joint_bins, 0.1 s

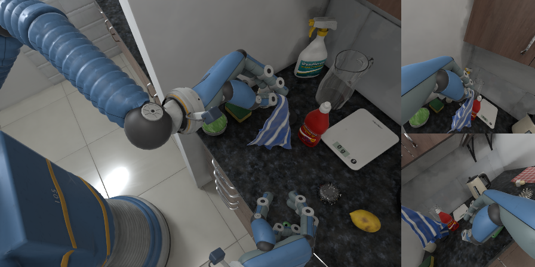R joints 120 87 58 127 32 34 -43, 697 -393 173, 58 69 -44, 77 -64 0, 38, tips 27 43 198, 42 106 200, 11 107 199, -18 64 107. L joints 132 -9 70 79 68 80 -23, 780 -214 375, 68 -39 -62, -60 -78 -16, 0, tips 29 -68 198, 43 -87 201, 10 -80 199, -19 -69 90. Torso joints 135. Camera 488 -458 865, 17 46 -87, 85 -52 -10

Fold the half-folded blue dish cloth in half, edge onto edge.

125 119 130 139 115 156 151 50 128 129 128 128 126 128 128 127 128 128 128 128 128 128 128 128 128 128 128 0 128 128 128 128 128 128 128 128 128 128 128 128 128
